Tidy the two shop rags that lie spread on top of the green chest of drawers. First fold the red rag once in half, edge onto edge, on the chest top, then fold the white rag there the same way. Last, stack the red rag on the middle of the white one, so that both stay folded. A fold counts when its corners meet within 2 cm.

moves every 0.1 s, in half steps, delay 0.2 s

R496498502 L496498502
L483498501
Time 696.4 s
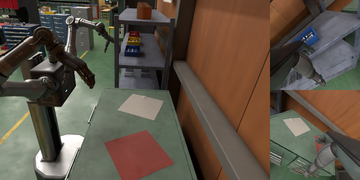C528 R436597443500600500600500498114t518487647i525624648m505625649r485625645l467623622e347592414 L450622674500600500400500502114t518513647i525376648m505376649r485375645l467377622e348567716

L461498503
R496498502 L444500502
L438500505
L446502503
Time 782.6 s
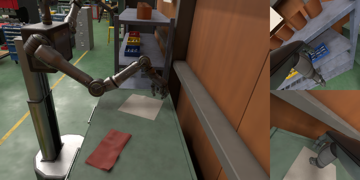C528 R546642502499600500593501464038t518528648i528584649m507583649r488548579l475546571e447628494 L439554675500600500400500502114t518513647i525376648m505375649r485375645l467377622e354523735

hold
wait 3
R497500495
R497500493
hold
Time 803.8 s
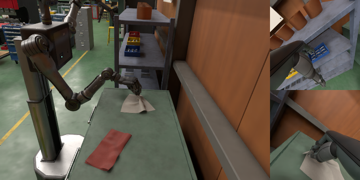C528 R512648520550587495586450490000t519544649i530559650m510561650r488551567l474550560e399671517 L439554675500600500400500502114t518513647i525376648m505375649r485375645l467377622e354523735

R554476483501506515500
R558480482501508517500
R555484481501508517500
R551490481502508514500
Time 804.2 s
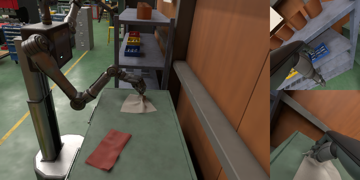C528 R520645519543590494589457488000t519544649i530559650m510561650r488551567l474550560e409666512 L439554675500600500400500502114t518513647i525376648m505375649r485375645l467377622e354523735

R539494484503508512500
R527496487502506508500
R513496494
hold
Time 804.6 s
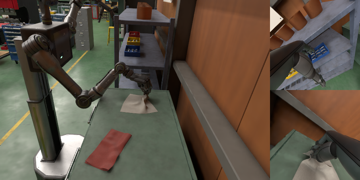C528 R528644516535594494592465483000t518544649i530559650m510561650r488551567l474550560e421659507 L439554675500600500400500502114t518513647i525376648m505375649r485375645l467377622e354523735

hold
hold
R511502495503502505500
R524506491504502514500
R542512485506504526500
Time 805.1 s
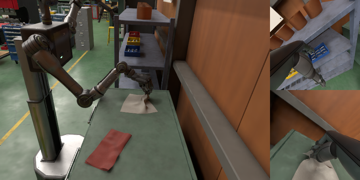C528 R529644516533594493592466482000t518544649i530559650m510561650r488551567l474550560e423657506 L439554675500600500400500502114t518513647i525376648m505375649r485375645l467377622e354523735

R551518481507506534500
R549524482508508536500
R542528480508508536500
R526526485507508530500
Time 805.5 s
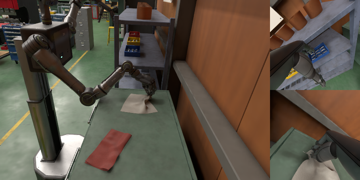C528 R535646514522598495595478479000t518544649i530559650m510561650r488551567l474550560e431650503 L439554675500600500400500502114t518513647i525376648m505375649r485375645l467377622e354523735

R515518489505506520500
R504510494502504510500
R500506496502502504500
R498502496
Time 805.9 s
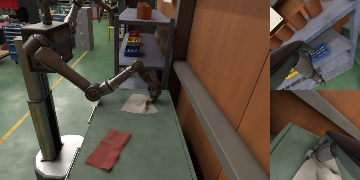C528 R540651512503600499597497475000t518544649i530559649m510561650r488551567l474550560e440640500 L439554675500600500400500502114t518513647i525376648m505375649r485375645l467377622e354523735

hold
hold
hold
hold
R496502497
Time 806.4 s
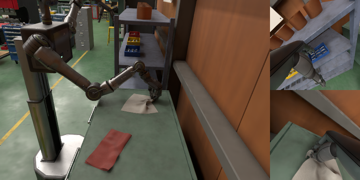C528 R540652512501600500596499474000t518544649i530559649m510561650r488551567l474550560e440639500 L439554675500600500400500502114t518513647i525376648m505375649r485375645l467377622e354523735

R496504497
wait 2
R499504498t502529489i495487495m496487493
R501504497t501517493i498497498m497496496r500499502l501499502
R503502496t500493499i500517502m498517500r500500505l501498506
R505502496t500476499i500530500m500528500r500497509l502496507
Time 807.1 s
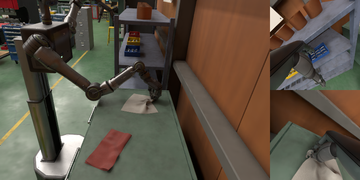C528 R540652512501600500596499474000t518544649i529559649m510561650r488551567l474550560e440639500 L439554675500600500400500502114t518513647i525376648m505375649r485375645l467377622e354523735

R506500495t500472500i500530499m499525500r500498506l501498507
R506500495t500473499i499518498m499517499r500499503l500499505
R505500496t500482498i499508499r500500502l500500502
R505500496t500488499m500503500r500500502l500500502
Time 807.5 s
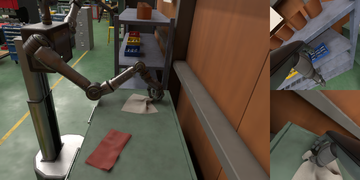C528 R541652511501600500596499474041t518527648i529585650m508586650r488548575l475546568e441638500 L439554675500600500400500502114t518513647i525376648m505375649r485375645l467377622e354523735

R505500496t500494500i500501500r500500502l500500501
R506500495t500499500r500500502
R506502495t500502501
R506502495t500505501r500499501
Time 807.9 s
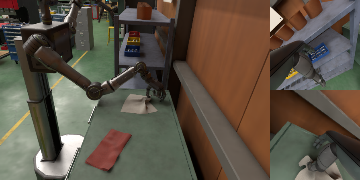C528 R542653511501600500596499474066t518509647i528593649m508593649r488549577l474546571e442638500 L439554675500600500400500502114t518513647i525376648m505375649r485375645l467377622e354523735

R505504496t500506501
R505506496t501508501
R506506495t501508500
R506506495t501508500
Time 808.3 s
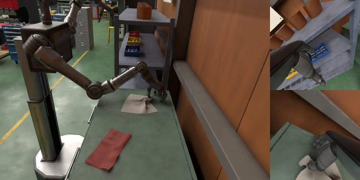C528 R544653511501600500596499474064t518511648i528593649m508593649r488548579l474546571e442636499 L439554675500600500400500502114t518513647i525376648m505375649r485375645l467377622e354523735

R509506496t501508500
R507506497
R506506495t500506500
R505506496
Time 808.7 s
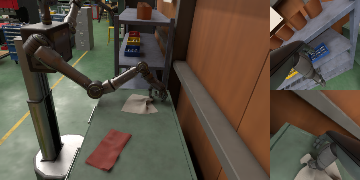C528 R545653510501600500596499474058t518517648i528593649m508593649r488548579l474546571e443635499 L438554675500600500400500502114t518513647i525376648m505375649r485375645l467377622e354523735

R505506496
hold
Rt501502501
Rt501501501
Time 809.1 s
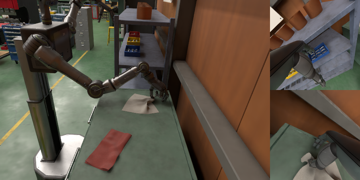C528 R546653510501600500596499474054t518521648i528593649m508593649r488548579l474546571e444634499 L439554675500600500400500502114t518513647i525376648m505375649r485375645l467377622e354523735

R498506496
R498506496t501500500
hold
R499492498
R496482497t501500500
R497462493
R492440488500500500500t500499500
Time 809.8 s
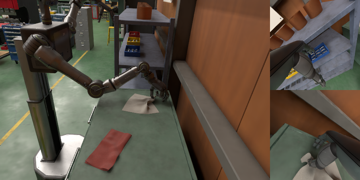C528 R547652510501600500596499474055t518520648i528593649m508593649r488548579l474546571e444634499 L439554675500600500400500502114t518513647i525376648m505375649r485375645l467377622e354523735

R485432467500498500500
R474442439500496500500
R465460412500494500500
R460472397501492502500t499499500
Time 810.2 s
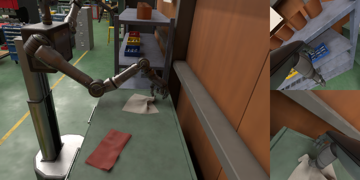C528 R546645508501600500597499474055t519520648i528593649m508593649r488548579l474546571e446631497 L439554675500600500400500502114t518513647i525376648m505375649r485375645l467377622e354523735

R461478399501492502500
R463482407
R465484421500496500500
R472486436500496500500
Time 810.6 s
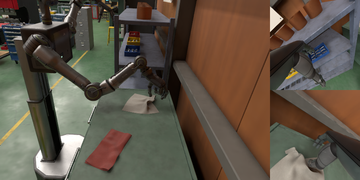C528 R541639493501600500597499478056t518519648i528593649m508593649r488548579l474546571e443631483 L439554675500600500400500502114t518513647i525376648m505375649r485375645l467377622e354524735

R477488451
R486492465
R489494476
hold
